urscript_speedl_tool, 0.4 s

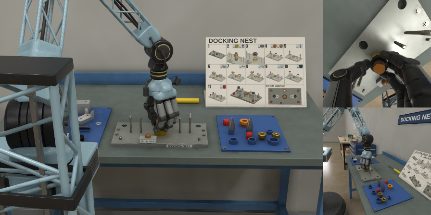R -17 699 1467, 0 100 1, 63 1 -78, 42, tips 0 -28 176, 30 15 176, 0 37 178, -30 18 177. Base. Camera 750, 0 40 92, 100 1 0

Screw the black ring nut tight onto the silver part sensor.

speedl(in_tool([0.002, -0.009, 0.002, -0.01, 0.00, 0.05]), a=5)
rq_move(209)
set_thumb([0.000, 0.000, -0.002])
set_index([0.000, 0.005, 0.001])
set_middle([0.000, 0.000, 0.000])
set_ring([0.000, 0.000, 0.000])
set_base([0.000, 0.000, 0.000])
